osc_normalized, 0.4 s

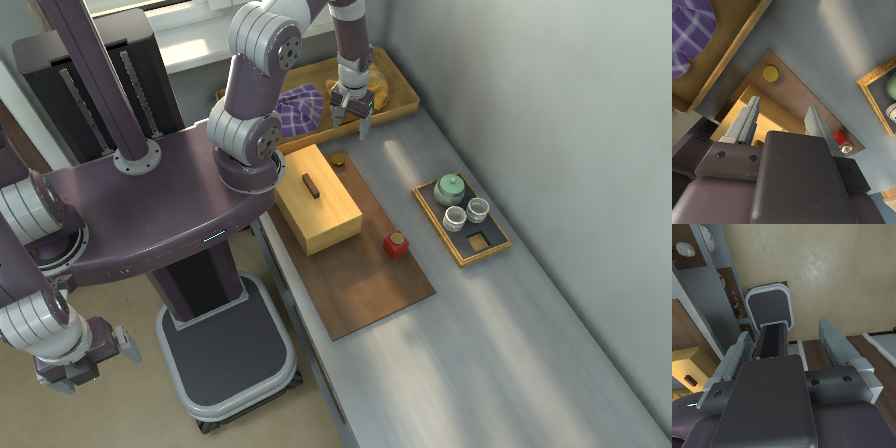R 304 -170 312, 0 0 -100, 0 -100 0, 94. L -83 495 170, 1 0 -100, 85 53 1, 66. Base. Camera 663 34 1107, -46 27 -85, 46 88 3

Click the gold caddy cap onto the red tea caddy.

[-0.002, 0.002, 0.001, 0.000, 0.000, 0.000, -1.00, -0.154, -0.071, -0.537, 0.002, -0.004, 0.015, -0.41, 0.000, 0.000, 0.000]
